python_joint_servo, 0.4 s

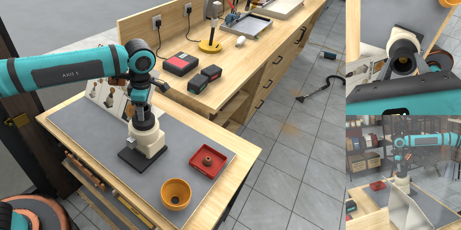R joints 41 6 84 0 90 -152, 561 -431 247, 0 0 -100, -93 -36 0, 57. Camera 60 -781 807, 66 30 -69, 45 -89 4
arm.servo_j([0.712, 0.108, 1.458, 0.000, 1.571, -2.649])
arm.gripper.move(0.057)

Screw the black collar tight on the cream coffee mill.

arm.servo_j([0.712, 0.108, 1.459, 0.000, 1.573, -1.823])
arm.gripper.move(0.047)
